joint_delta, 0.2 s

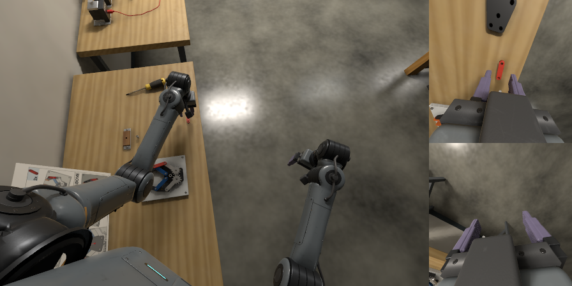R joints 19 -3 -7 79 -2 -98 9, 536 -177 70, 0 0 -100, 0 -100 0, 94. L joints 15 4 12 80 4 -96 24, 509 363 51, 0 0 -100, 65 -76 0, 40. Torso joints 609. Base. Camera 206 29 836, 29 18 -94, 53 -85 0

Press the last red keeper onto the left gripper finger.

R500500501499500500500500 L498500500497500509499500 B500500500
